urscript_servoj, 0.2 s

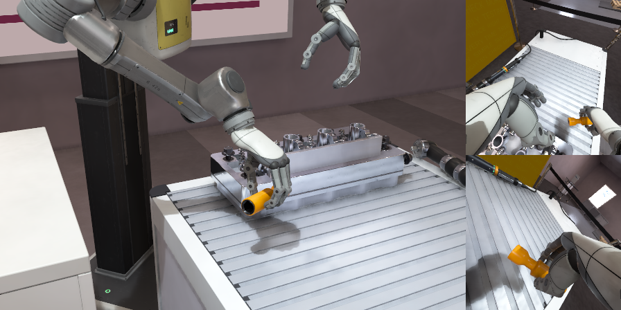R joints 51 90 -89 120 24 -48 91, 554 -481 124, -4 -9 -100, 97 -23 -2, 29, tips 15 27 134, 25 72 135, 6 72 135, -11 72 131. L joints 92 9 -62 55 -98 70 -103, 618 -285 342, -38 -48 -79, -90 2 43, 62, tips 12 -12 134, 25 -90 135, 6 -90 135, -11 -91 131. Torso joints 743. Camera 820 -1368 612, -33 86 -39, 94 35 -1
servoj([0.8816, 1.5741, -1.5480, 2.0956, 0.4188, -0.8366, 1.5860]) # right
rq_move(185) # right
set_thumb([0.015, 0.027, 0.134]) # right
set_index([0.025, 0.072, 0.135]) # right
set_middle([0.006, 0.072, 0.135]) # right
set_ring([-0.011, 0.072, 0.131]) # right
servoj([1.6081, 0.1537, -1.0874, 0.9550, -1.7182, 1.2242, -1.7963]) # left
rq_move(103) # left
set_thumb([0.012, -0.012, 0.134]) # left
set_index([0.025, -0.090, 0.135]) # left
set_middle([0.006, -0.090, 0.135]) # left
set_ring([-0.011, -0.091, 0.131]) # left
set_torso([0.743])

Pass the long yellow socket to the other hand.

servoj([0.8714, 1.6029, -1.5422, 2.1600, 0.2795, -0.8993, 1.5542]) # right
rq_move(220) # right
set_thumb([0.017, 0.063, 0.120]) # right
set_index([0.023, 0.052, 0.128]) # right
set_middle([0.006, 0.061, 0.131]) # right
set_ring([-0.011, 0.067, 0.130]) # right
servoj([1.6372, 0.1343, -1.1064, 0.9725, -1.7407, 1.2248, -1.8087]) # left
rq_move(104) # left
set_index([0.025, -0.091, 0.135]) # left
